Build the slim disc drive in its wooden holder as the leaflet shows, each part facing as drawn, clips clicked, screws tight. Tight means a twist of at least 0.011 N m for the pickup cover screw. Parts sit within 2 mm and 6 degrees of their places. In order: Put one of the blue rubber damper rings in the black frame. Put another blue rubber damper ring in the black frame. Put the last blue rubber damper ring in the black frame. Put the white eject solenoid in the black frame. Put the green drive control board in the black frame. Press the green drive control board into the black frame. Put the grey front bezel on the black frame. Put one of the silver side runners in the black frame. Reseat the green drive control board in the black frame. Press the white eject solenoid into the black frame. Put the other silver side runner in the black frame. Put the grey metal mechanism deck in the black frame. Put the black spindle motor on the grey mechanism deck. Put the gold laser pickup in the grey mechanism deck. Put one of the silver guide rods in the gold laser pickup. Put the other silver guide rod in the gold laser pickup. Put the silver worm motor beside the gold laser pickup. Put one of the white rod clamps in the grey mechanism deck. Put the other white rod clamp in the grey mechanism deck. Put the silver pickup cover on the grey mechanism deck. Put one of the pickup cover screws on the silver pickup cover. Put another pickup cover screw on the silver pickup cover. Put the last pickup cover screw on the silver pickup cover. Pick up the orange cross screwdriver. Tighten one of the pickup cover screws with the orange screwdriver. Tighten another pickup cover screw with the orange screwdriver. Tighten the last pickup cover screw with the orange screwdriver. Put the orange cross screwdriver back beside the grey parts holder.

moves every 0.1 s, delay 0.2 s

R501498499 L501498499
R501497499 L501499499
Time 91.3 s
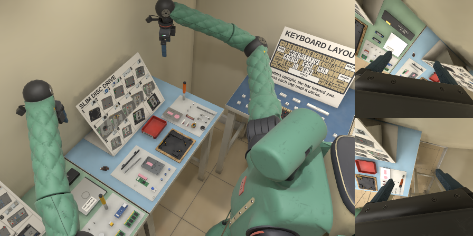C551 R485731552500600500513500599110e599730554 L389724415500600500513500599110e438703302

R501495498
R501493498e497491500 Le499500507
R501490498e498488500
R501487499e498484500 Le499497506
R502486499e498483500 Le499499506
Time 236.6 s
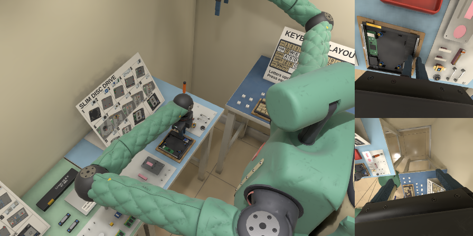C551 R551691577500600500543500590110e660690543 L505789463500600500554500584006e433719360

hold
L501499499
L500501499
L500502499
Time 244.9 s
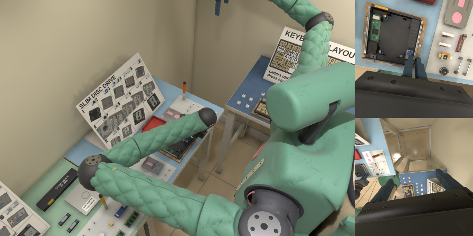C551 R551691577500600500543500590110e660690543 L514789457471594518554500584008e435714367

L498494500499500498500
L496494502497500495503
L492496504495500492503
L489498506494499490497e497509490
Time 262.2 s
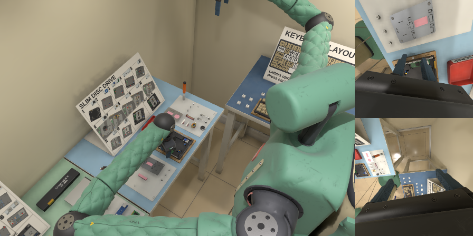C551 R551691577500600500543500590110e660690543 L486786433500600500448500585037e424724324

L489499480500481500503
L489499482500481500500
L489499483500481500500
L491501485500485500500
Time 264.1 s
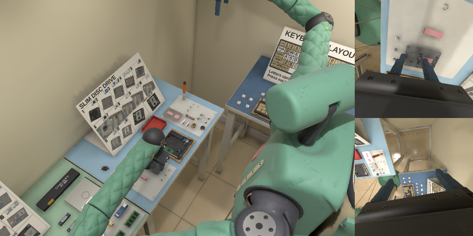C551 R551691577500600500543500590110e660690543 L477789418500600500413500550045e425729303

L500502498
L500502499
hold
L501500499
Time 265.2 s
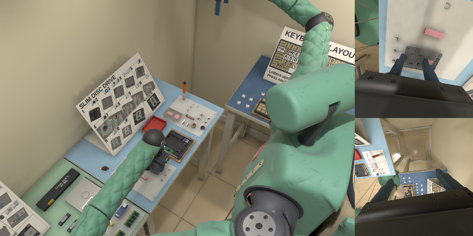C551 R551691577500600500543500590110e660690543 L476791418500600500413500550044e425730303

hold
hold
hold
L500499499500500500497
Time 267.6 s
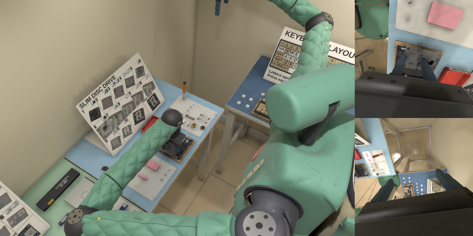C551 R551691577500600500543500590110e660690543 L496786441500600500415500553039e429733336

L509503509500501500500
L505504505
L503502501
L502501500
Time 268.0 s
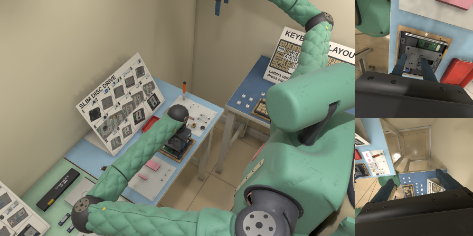C551 R551691577500600500543500590110e660690543 L501787447500600500416500554039e431734342

hold
hold
hold
L500499498
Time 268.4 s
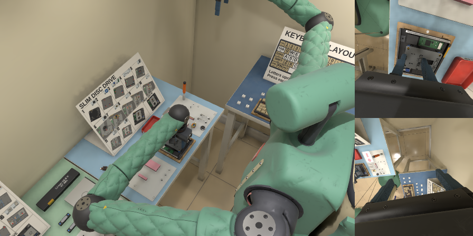C551 R551691577500600500543500590110e660690543 L501788447500600500416500554039e431735342

hold
L500500499500499500500
L501501499
L501501499
L501501499
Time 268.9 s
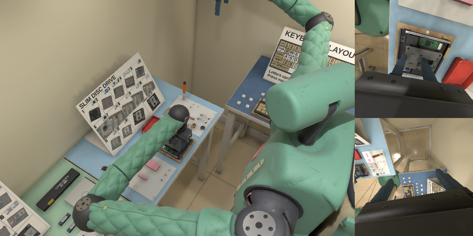C551 R551691577500600500543500590110e660690543 L501789447500600500415500553039e431735342

L500501499
L500501499
L500501499
L501501499
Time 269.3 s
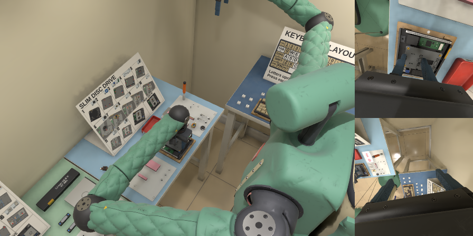C551 R551691577500600500543500590110e660690543 L501790447500600500415500553039e431735342

hold
hold
hold
L500498499500500500505
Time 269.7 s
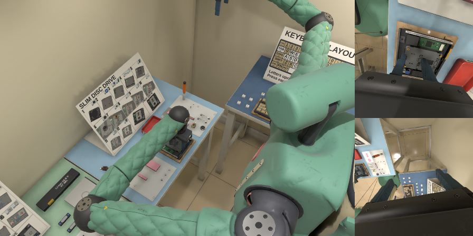C551 R551691577500600500543500590110e660690543 L501791447500600500415500553039e431736342

hold
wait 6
L500497498
L500494499
L501492499500501501500
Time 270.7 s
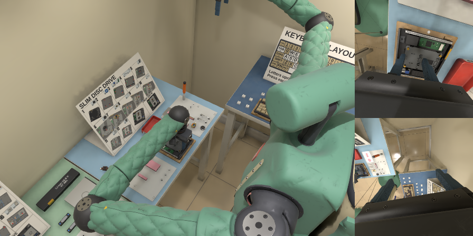C551 R551691577500600500543500590110e660690543 L501790447500600500415500553044e431736342

L503490500500503501503
L506491503500507500500
L508492506501511500500
L510495507500515500496
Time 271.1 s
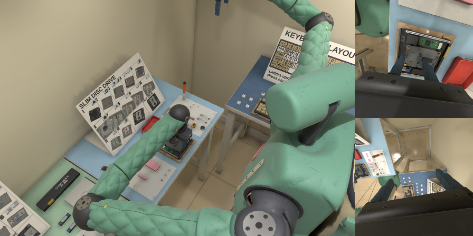C551 R551691577500600500543500590110e660690543 L502787447500600500417500556047e431733344

L511496509500518500500
L512498510500519500500
L513499510500519500496
L514499509500519500500
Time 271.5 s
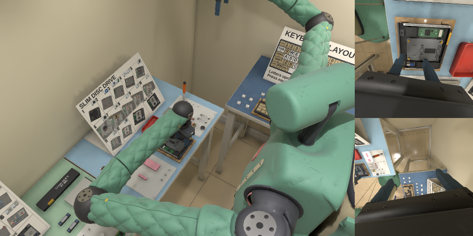C551 R551691577500600500543500590110e660690543 L506786451500600500432500573043e432730350

L514499509500520500500
L514498510501520500500
L513497510501519500500
L513497510500519500500
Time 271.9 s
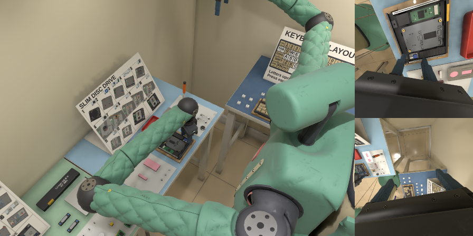C551 R551691577500600500543500590110e660690543 L511786456500600500456500590040e434728358

L513498510500519500497
L513498510500519499507
L513498511500520500500
L512498511500519500500
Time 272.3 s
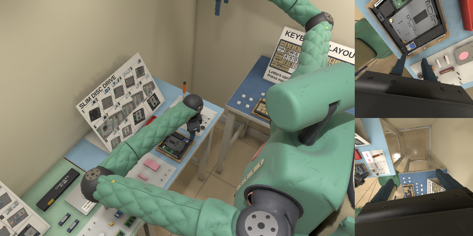C551 R551691577500600500543500590110e660690543 L517786461500600500482500598037e436725365

L513498511500519500500
L513498510500520500500
L513498510500519500497
L513498510501519500507
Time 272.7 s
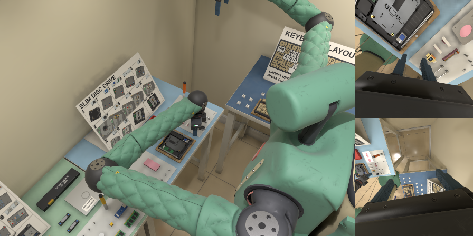C551 R551691577500600500543500590110e660690543 L522786466500600500510500599037e439722373

L513498511501519500500
L512499510500518500500
L512500509500517500500
L510502507500513500500
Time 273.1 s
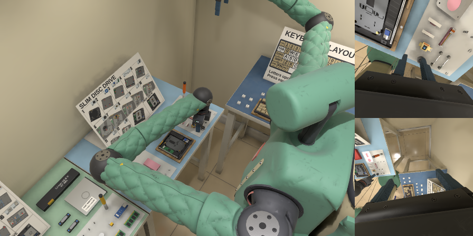C551 R551691577500600500543500590110e660690543 L527785471500600500538500593034e442719379

L507505505500509500503
L505507503
L503506501501502500496
L502504500
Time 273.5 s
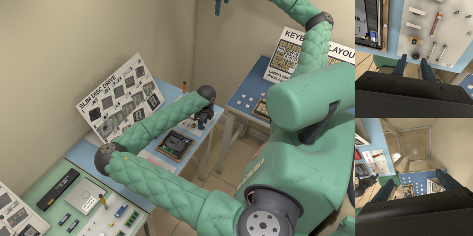C551 R551691577500600500543500590110e660690543 L531787474500600500553501585037e445719383

L501502500500500500500
hold
hold
hold
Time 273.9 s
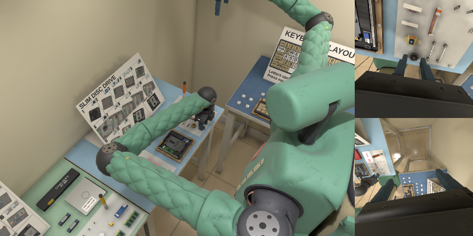C551 R551691577500600500543500590110e660690543 L531790475500600500554500584033e445720384

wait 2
L500501499500500500503
L501502499
L501503498500500500496
L501503498
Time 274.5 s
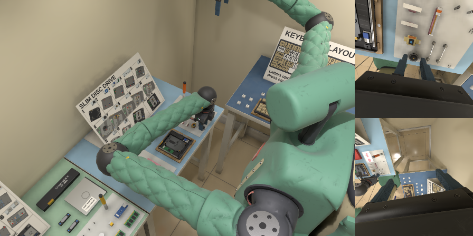C551 R551691577500600500543500590110e660690543 L531790475500600500554500584036e445720384

L500503499
L500503499
hold
hold
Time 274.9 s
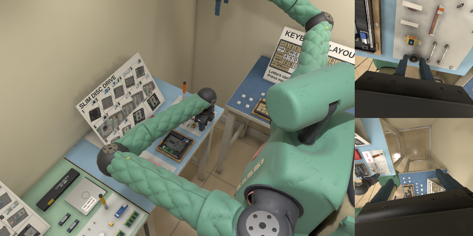C551 R551691577500600500543500590110e660690543 L531792475500600500554500584031e446721383

hold
L500499499501500500493
hold
L501499499500500500493
L501498499500500500495
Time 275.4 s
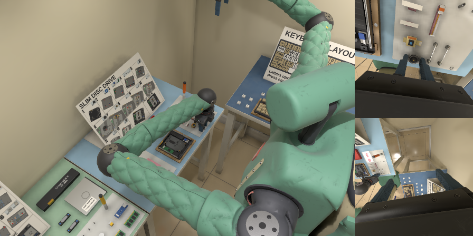C551 R551691577500600500543500590110e660690543 L531793475500600500554500584031e445721383

hold
L500498498500500500493
hold
hold
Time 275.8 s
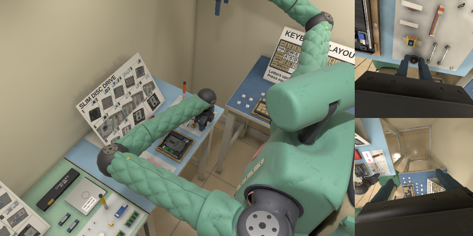C551 R551691577500600500543500590110e660690543 L531792475500600500554500584025e446721383

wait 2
L501497499
L501495499
L500490498
L499487497
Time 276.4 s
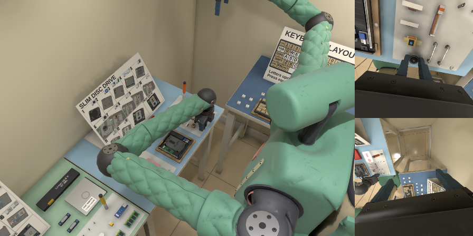C551 R551691577500600500543500590110e660690543 L531792475500600500554500584025e445721383

L496486494
L493487491
L486490486
L482494481
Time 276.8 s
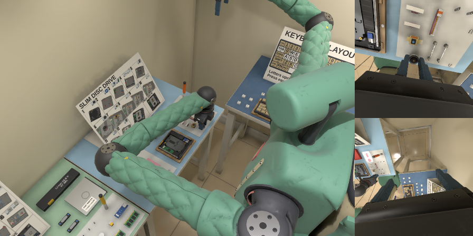C551 R551691577500600500543500590110e660690543 L529787473500600500554500584025e443718381

L478497477
L476498476
L476498475
L477498475
